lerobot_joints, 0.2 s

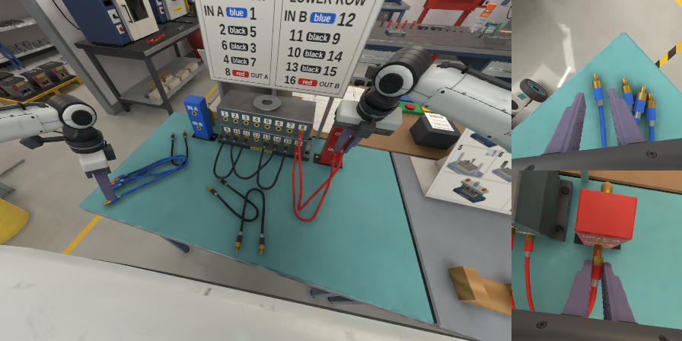R joints 84 37 -79 93 71 -89 61, 570 -184 992, 29 -3 -96, -11 -99 0, 15. L joints 105 79 -122 99 84 -90 160, 340 520 904, -24 20 -95, 64 77 -1, 34. Torso joints 404. Base. Head 10 52. Camera 144 13 1366, 61 11 -79, 17 -98 0
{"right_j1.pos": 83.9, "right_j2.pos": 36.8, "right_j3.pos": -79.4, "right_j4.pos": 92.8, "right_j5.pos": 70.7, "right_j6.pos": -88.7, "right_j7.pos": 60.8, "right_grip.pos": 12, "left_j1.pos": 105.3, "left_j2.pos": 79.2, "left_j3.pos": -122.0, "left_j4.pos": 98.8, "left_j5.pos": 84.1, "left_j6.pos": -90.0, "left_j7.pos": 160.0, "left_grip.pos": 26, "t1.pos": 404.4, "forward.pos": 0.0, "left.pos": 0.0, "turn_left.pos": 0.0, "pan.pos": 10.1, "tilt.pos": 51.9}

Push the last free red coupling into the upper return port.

{"right_j1.pos": 83.9, "right_j2.pos": 36.3, "right_j3.pos": -79.4, "right_j4.pos": 91.5, "right_j5.pos": 70.7, "right_j6.pos": -88.5, "right_j7.pos": 60.0, "right_grip.pos": 0, "left_j1.pos": 105.3, "left_j2.pos": 79.3, "left_j3.pos": -122.0, "left_j4.pos": 98.8, "left_j5.pos": 84.1, "left_j6.pos": -90.0, "left_j7.pos": 160.0, "left_grip.pos": 26, "t1.pos": 404.4, "forward.pos": 0.0, "left.pos": 0.0, "turn_left.pos": 0.0, "pan.pos": 10.0, "tilt.pos": 51.8}
